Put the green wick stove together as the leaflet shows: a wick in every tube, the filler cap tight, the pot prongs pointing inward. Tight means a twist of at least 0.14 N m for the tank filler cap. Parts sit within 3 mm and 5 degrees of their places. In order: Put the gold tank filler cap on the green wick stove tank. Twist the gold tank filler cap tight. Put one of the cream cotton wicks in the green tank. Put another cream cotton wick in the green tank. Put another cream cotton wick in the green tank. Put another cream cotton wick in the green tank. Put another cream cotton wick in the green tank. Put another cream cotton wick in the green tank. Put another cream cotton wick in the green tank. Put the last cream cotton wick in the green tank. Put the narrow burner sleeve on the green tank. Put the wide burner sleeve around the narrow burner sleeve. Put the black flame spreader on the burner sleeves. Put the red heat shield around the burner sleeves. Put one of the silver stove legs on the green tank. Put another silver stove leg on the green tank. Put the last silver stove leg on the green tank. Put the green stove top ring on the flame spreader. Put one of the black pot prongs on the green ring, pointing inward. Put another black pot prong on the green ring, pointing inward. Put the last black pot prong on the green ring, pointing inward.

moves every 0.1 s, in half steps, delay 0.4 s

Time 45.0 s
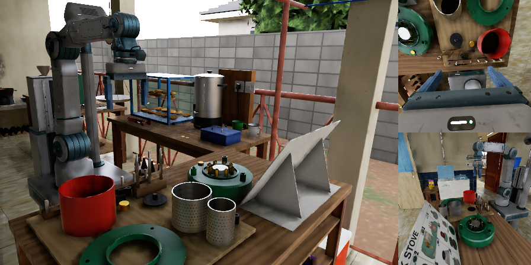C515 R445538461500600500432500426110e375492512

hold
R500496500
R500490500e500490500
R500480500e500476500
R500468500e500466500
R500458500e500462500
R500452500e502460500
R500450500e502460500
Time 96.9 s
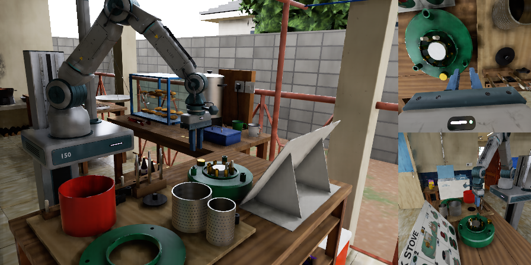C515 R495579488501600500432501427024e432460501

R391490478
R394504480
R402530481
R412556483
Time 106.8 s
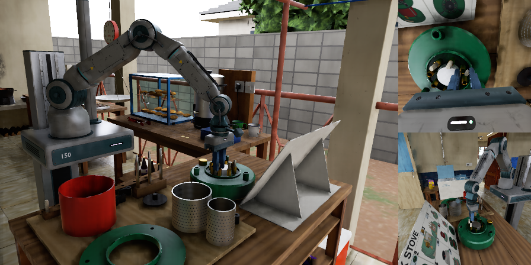C515 R519598488501600500432501427021e453482501

R502502500
R502500502
R502496502
R502494502
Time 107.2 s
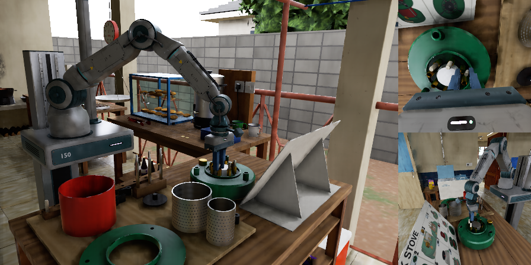C515 R519598488501600500432500427020e453483501

R501494504
R500496502500500500497
R500498500500500500496
hold
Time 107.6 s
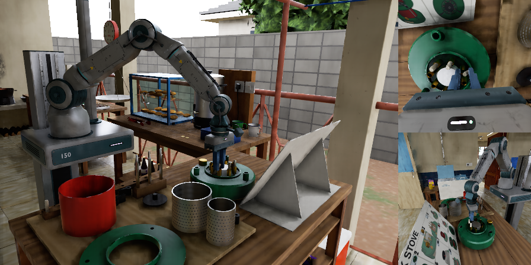C515 R519597487501600499432500427019e453482501

R502500502
hold
hold
hold
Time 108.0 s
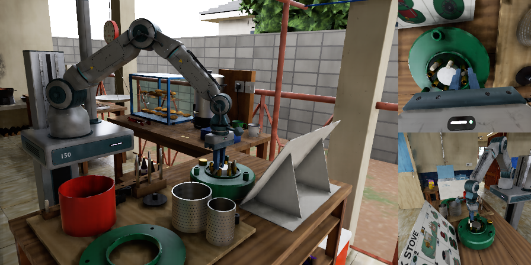C515 R519597488501600499432500427016e452482502

hold
R500500500
R500500498
R499500496
R497500496502500498497
R497500496502500498496
R497500496
R498500498500500500497
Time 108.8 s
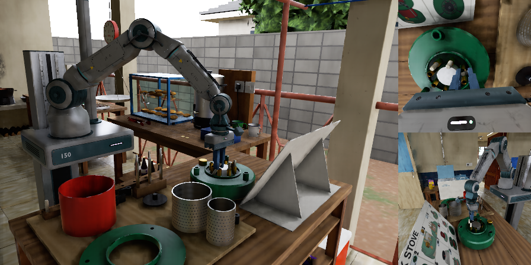C515 R519597488501600499432500427015e452482502

hold
hold
hold
hold
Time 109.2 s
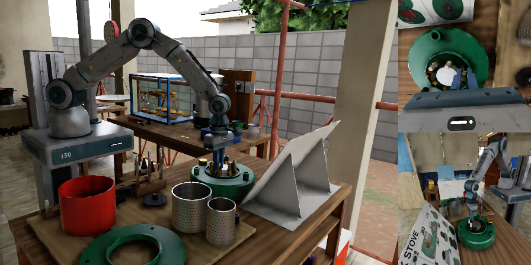C515 R519597487502600500432501427011e452481501

R500500498500500500496
hold
R500500498
R500500498500500500509
hold
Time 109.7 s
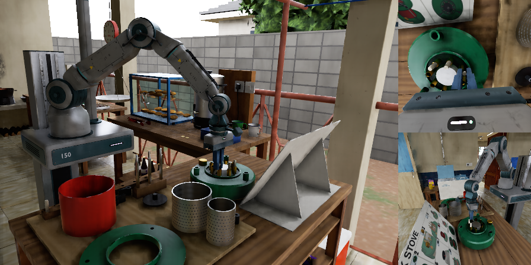C515 R518597487502600500432501427009e452481501

hold
hold
R500500500500500500509
hold
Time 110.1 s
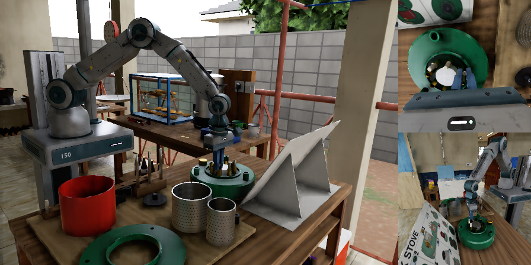C515 R518597486502600500432501427009e452481501

hold
R498490500500500500507
R498480500
R500468500
R500462500
R502466500495500495500
R502478500488500488500
R504488499483500480500
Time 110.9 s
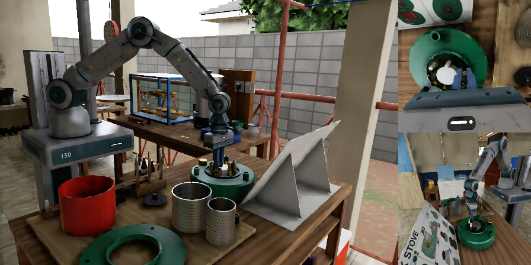C515 R518595486502600500432501427009e451480501

R506492501478500477500
R506492501476500475500
R507494503476500475500
R505494505478500475500
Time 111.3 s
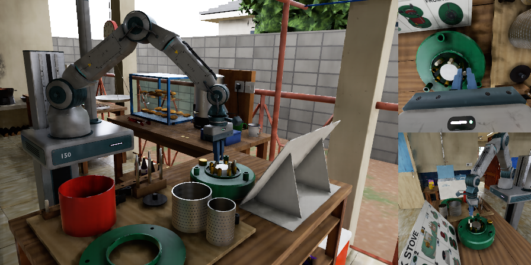C515 R519588486506600496432501427009e448475503

R505494505480500477500
R503494504487500484500
hold
hold
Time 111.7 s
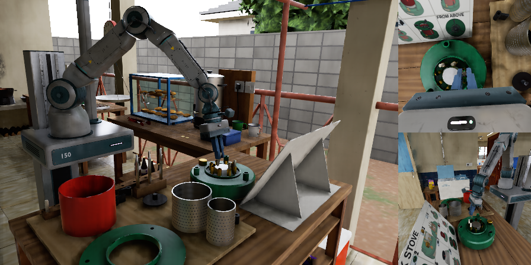C515 R520587487523595479432501426009e444471515

hold
hold
R500500500
hold
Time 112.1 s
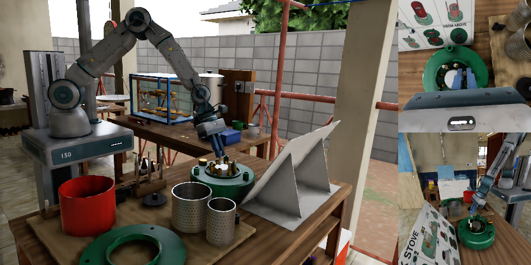C515 R521586488534589470432501426009e443470525

hold
R500500502
hold
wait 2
R500514500
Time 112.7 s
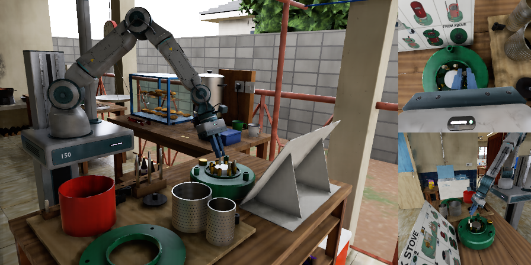C515 R521586487534589470432501426009e443470525

R500526500
R500528502
R498522500
R498514500
hold
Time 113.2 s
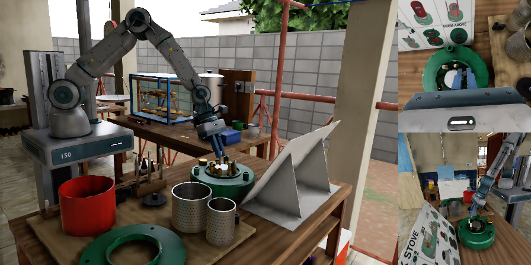C515 R521587488534589470432501426009e443471526

hold
hold
hold
hold
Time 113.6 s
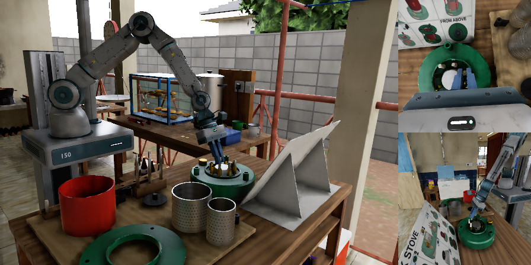C515 R521592488534589470432501426009e446474526

R500510500
R500522500
R500524500
R500516498
R500506498
R500502500500500500514
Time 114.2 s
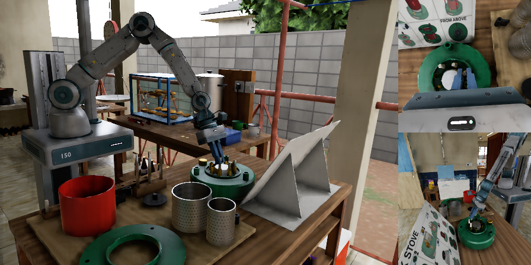C515 R521593488534589470432501426009e446475526

R500500500498500500512
hold
R498500500500500500500
hold
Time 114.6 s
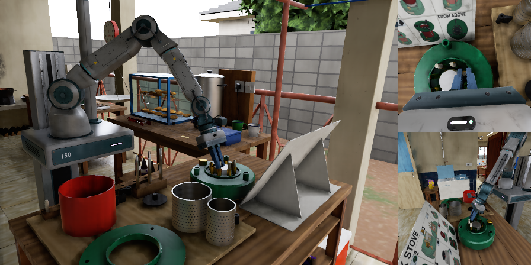C515 R521596488534589470432501426009e448477527

hold
hold
R500466500
R496434499
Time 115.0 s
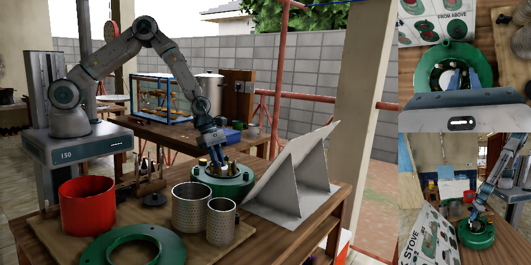C515 R521596488534589470432501426021e448477527

R467424493505504503500
R435436486509508509500
R411452477512510512500
R399466475512512514503
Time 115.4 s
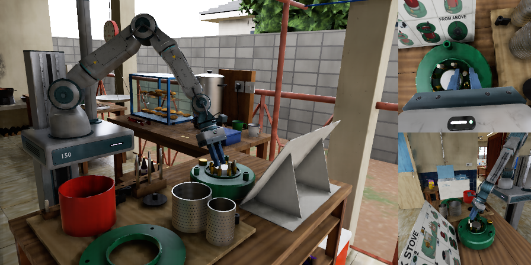C515 R521592488534589470432501426021e447475527

R393476476512512514500
R391482476512512512500
R391484474512512512500
R391484476514510512500
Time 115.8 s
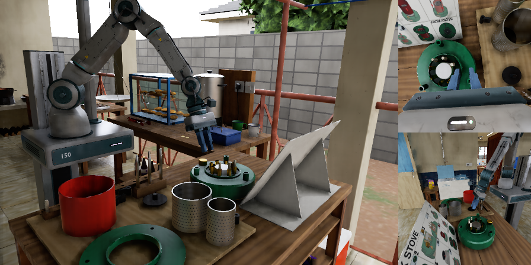C515 R506579484527593474428501431021e435462521

R391482476514510512500
R391482476514512512500
R391484476514512512500
R393488476514512512500
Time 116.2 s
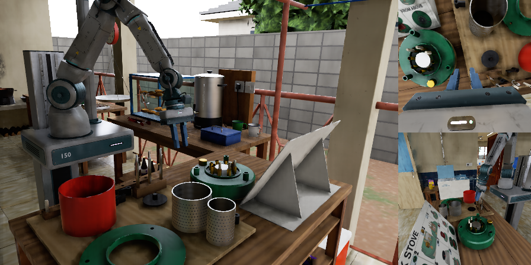C515 R483575480516597481422501437024e421452513

R393500476514512512500
R393516476514510510500
R404538478514510510500
R416560483514512510500
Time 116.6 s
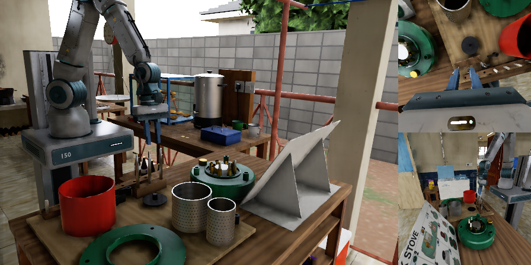C515 R459571475508599491417501444024e407445507

R431580486516512510500
R444590488516510510500
R456584491511508508500
R465568495509506505500
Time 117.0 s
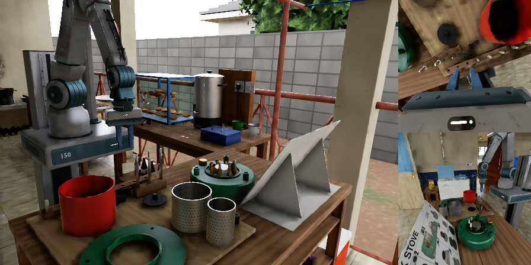C515 R437576471500600501413501451024e399444502

R480542499504504501500
R492520499
R500508502
hold
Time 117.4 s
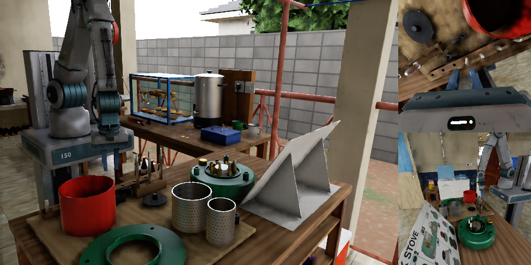C515 R426595469495599511410500457024e412452487

hold
hold
hold
R502512498
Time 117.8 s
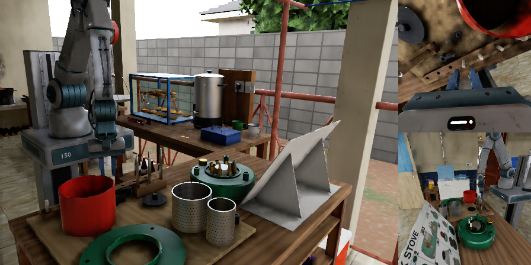C515 R424599469495599512409500458024e415456480

R502528498
R502540500
R502542500
R500526500
hold
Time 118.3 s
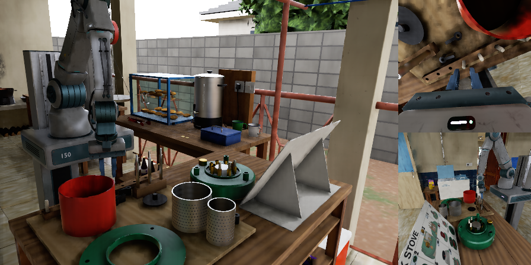C515 R424601468495599512409500458024e416456479

hold
R500500500500500500484
hold
hold
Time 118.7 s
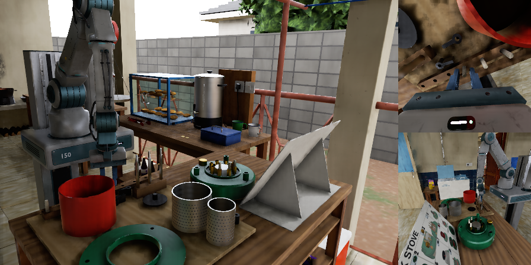C515 R424608468494599512409500458024e420462471

hold
R500496500
R500476500
R500456500
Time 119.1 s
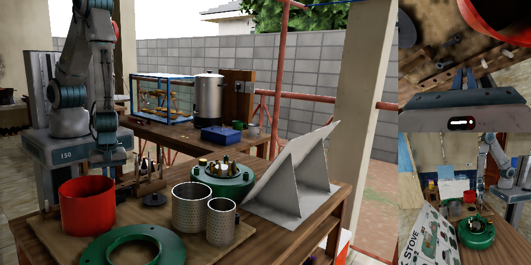C515 R424608468494599512409500458009e420462471

R498448500
R500454502
R500472500
hold
hold
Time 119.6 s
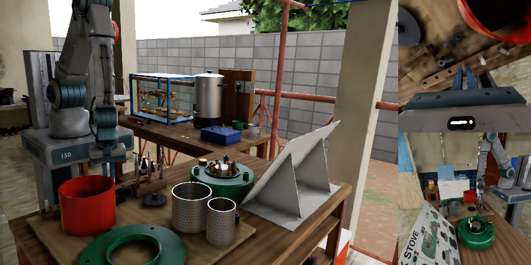C515 R424603468495599512409500458009e418458476

hold
R513480504
R528456510
R543432516
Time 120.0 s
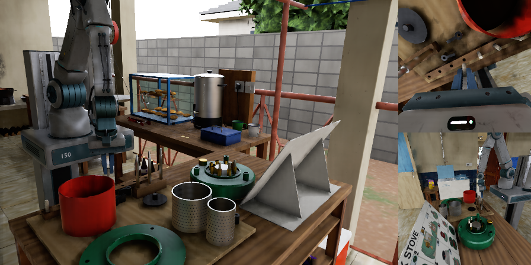C515 R424596468495599512409500458009e414454482

R551418518
R556412520
R558410521
R564414522
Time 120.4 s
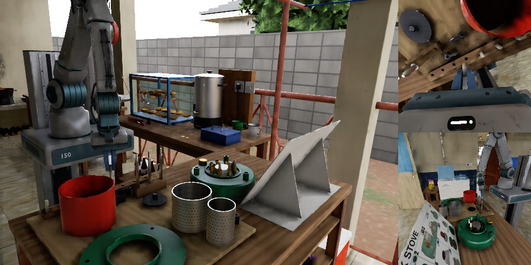C515 R427592469495599513409500458009e412451487

R570422524
R583438528
R594456532
R603480535
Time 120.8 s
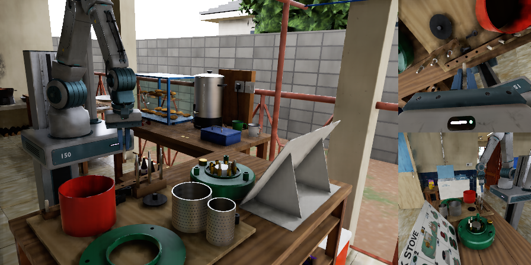C515 R439573473495599512409500458009e402445500

R604502534
R603520537
R599532537
R599536535
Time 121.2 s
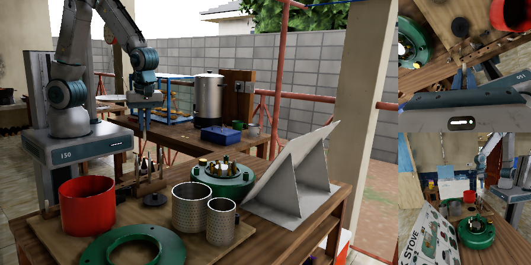C515 R457559479494599512409500458009e401444504

R599536535
R601536535
R601536535e579556514
R600536533e575562517
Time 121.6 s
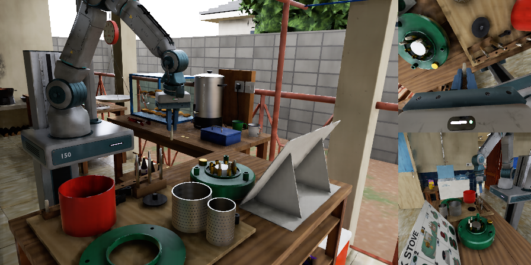C515 R479562487494599512409499458009e417450504

R600538533
R598538533
R596536534
R590538531
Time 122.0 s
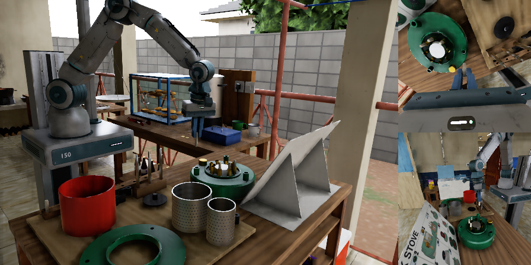C515 R501570494494599513409499458009e435462506

R575538525
R549530517
R524520509
R509508503
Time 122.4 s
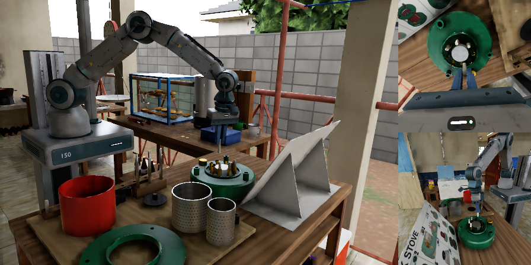C515 R522578501494599512409499458009e450477509

R502502500
hold
hold
hold
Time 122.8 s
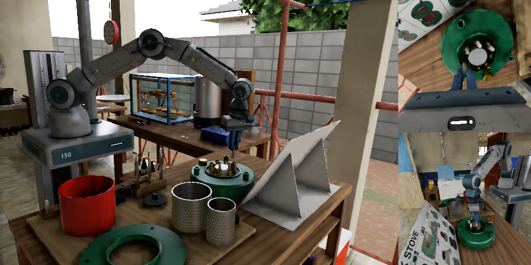C515 R534584505494599512409500458009e458490510

R500512498
R497524496
R497528496
R500524498
